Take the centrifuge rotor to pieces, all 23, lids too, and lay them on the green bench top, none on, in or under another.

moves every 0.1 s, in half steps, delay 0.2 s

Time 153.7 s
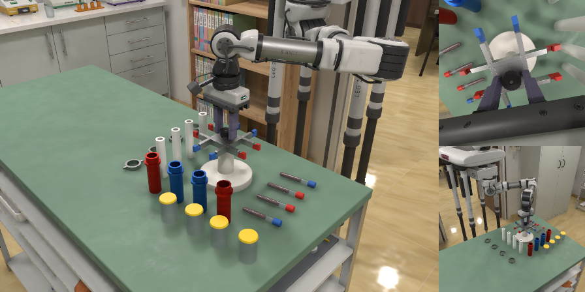C530 R504620473500600499430501572037e594572474

R499498501501424501500
R499498501500402500500
R499498501500394500496
R500498500500392500500
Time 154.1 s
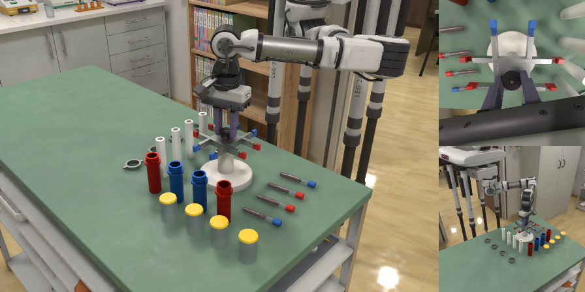C530 R505620473500600500408500539029e594570474

R500498500500390500500
R500498500500390500500
R500498500500392500500
R500498500500392500500
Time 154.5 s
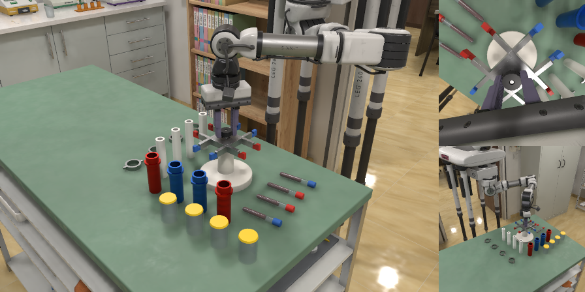C530 R504620473501600500407501462029e594566475

R500498500500392500500
R500498500500390500500
R500498500500390500500e501482504
R500498500500392500500
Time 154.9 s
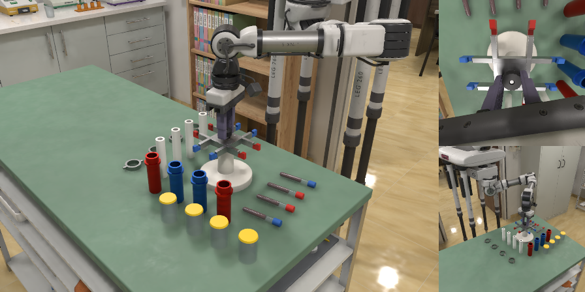C530 R504620473500600500461501408029e595561476

R500496500500392500500
R500496500500392500500
R500496500500392500500
R500496500500390500500
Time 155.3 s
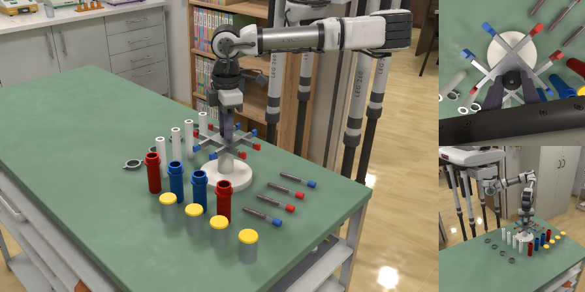C530 R504620473500600501538501407029e595557477

R500496500500390500500e498478507
R500496500500392500500e500502500
R500494500500392500500
R500494500500392500500e499502499
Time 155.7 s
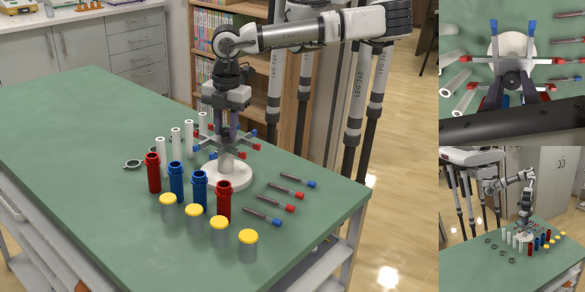C530 R504620473500600501592501462029e594551479

R500494500500390500500e500508497
R500494500500390500500
R500494500500392500500e497484506
R500494500500394500500e499502499
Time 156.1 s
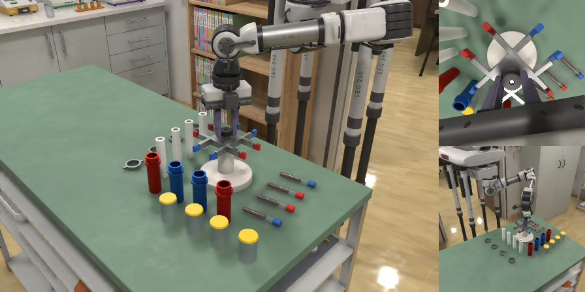C530 R504620472499600500592500539029e594552478

R500492500500404500500
R500492500500422500500e497490503
R501492501500454500500
hold
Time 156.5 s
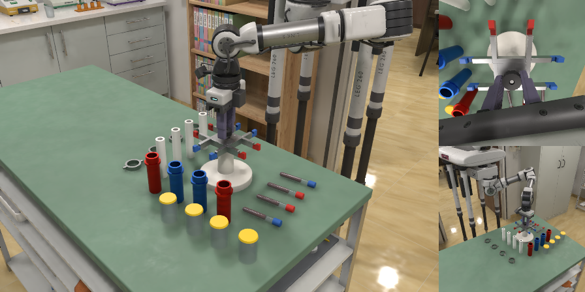C530 R504620472499600500544500590029e594551479

hold
hold
R501498501
hold
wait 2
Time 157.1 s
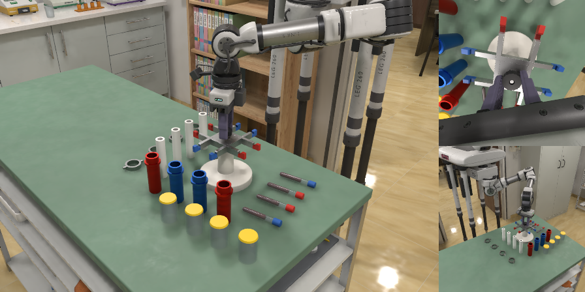C530 R504620473499600500531500595029e594550479

R500496500500502500515
R500494500500508500508
R500494500500534500500
R501494501500562500500
R501500501500584500500
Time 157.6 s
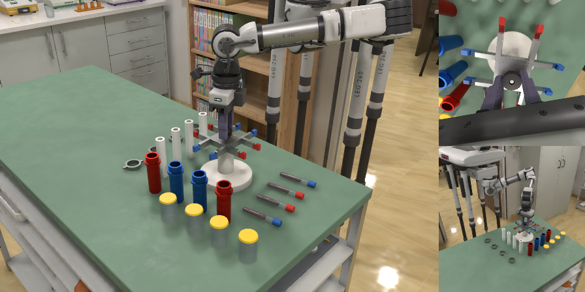C530 R504619472499600500536500593038e594550479

R501502501500598500500
R500502500500604500500
R500502500499606499500e499534490
R499502499500606500500
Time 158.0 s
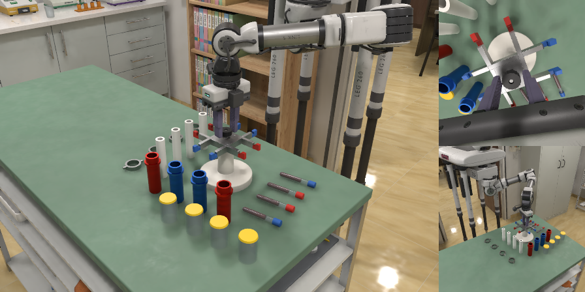C530 R505619473499600500584500554037e595554478

R499502499500606500500
R500500500500606500500
R501500501500606500500
R500500500500606500500
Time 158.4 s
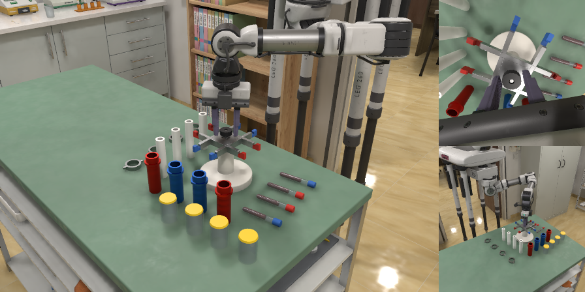C530 R504619473500600500598500480037e595561476

R500502500500606500500
R500502500500606500500
R499500501500606500500
R499500501500606500500
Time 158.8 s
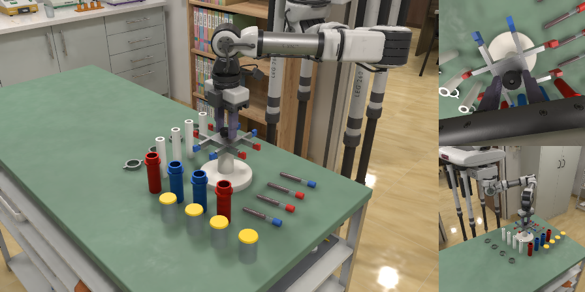C530 R504619473500600500557500418037e595565475

R500500500500606500500e499526496
R500502500500606500500
R500502500500606500500
R500502500500606500500
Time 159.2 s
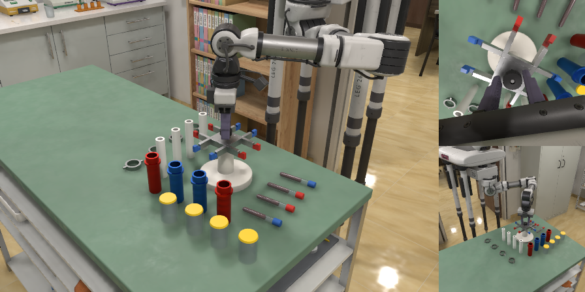C530 R504619473500600500483500401037e594569474

R500500500500606500500
R500498500500606500500
R500498500500606500500
R500500500500606500500
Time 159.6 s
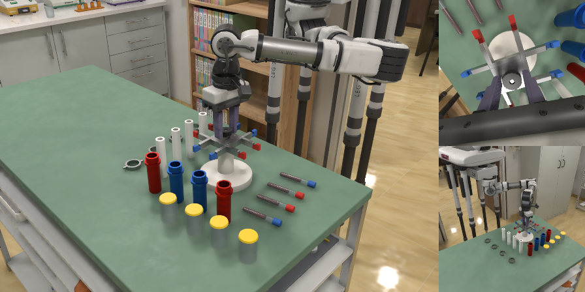C530 R504620473500600500419500441037e594573474

R500502500500606500500e501488501
R499502499500606500500
R499500499500604500500
R500500500500594500500
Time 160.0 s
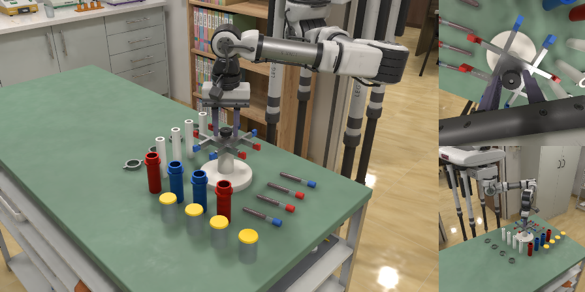C530 R504620473500600500401500514037e594574474

R500500500500576500489
R500500500500548500500
R500500500500518500500
R499500501500484500500
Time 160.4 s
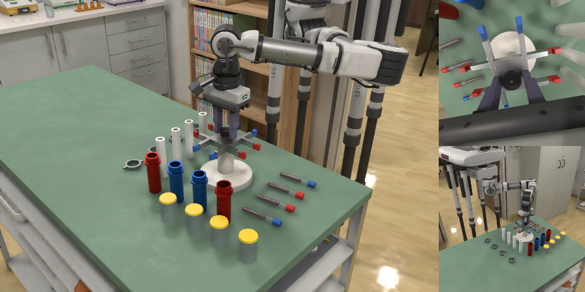C530 R504620473500600500428500569036e594575474

R499500501500454500500
R499500501500424500496
R499500501500402500500
R499500501500394500500
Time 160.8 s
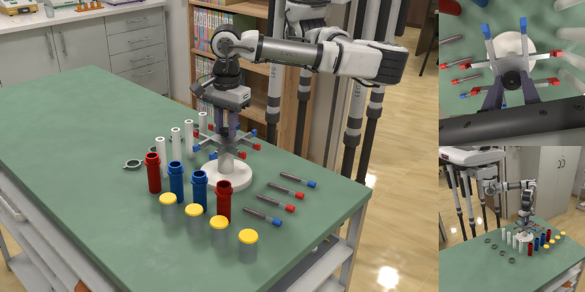C530 R505620473500600500417500555029e594574474

R500498503500392500500
R500498503500390500500
R500498503500390500500
R500498503500390500500
